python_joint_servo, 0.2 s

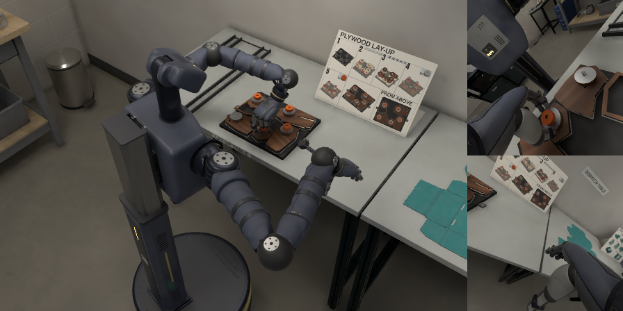R joints 81 107 -67 131 -95 66 -153, 382 -419 155, 0 0 -100, 100 0 0, 96, tips 15 -12 123, 21 106 124, 4 106 125, -13 107 122, -28 104 102. L joints 94 10 -99 76 127 -102 -120, 443 20 65, 1 1 -100, 99 -13 1, 37, tips 15 -20 124, 24 -73 126, 6 -73 126, -10 -41 61, -22 -40 55. Torso joints 626. Base. Camera -476 -1035 1351, 41 56 -72, 78 -62 -4
right.servo_j([1.422, 1.869, -1.170, 2.282, -1.650, 1.153, -2.666])
right.gripper.move(0.096)
right.move_thumb(0.015, -0.012, 0.123)
right.move_index(0.021, 0.106, 0.124)
right.move_middle(0.004, 0.106, 0.125)
right.move_ring(-0.013, 0.107, 0.122)
right.move_little(-0.028, 0.104, 0.102)
left.servo_j([1.649, 0.174, -1.734, 1.334, 2.223, -1.786, -2.099])
left.gripper.move(0.037)
left.move_thumb(0.015, -0.020, 0.124)
left.move_index(0.024, -0.073, 0.126)
left.move_middle(0.006, -0.073, 0.126)
left.move_ring(-0.010, -0.041, 0.061)
left.move_little(-0.022, -0.040, 0.055)
torso.move(0.626)
base.move(0.000, 0.000, 0.000)

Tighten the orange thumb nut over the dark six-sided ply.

right.servo_j([1.422, 1.870, -1.169, 2.282, -1.649, 1.155, -2.666])
left.servo_j([1.641, 0.316, -1.720, 1.432, 2.296, -1.543, -1.728])
left.move_middle(0.006, -0.072, 0.125)
left.move_ring(-0.009, -0.039, 0.064)
left.move_little(-0.021, -0.040, 0.058)
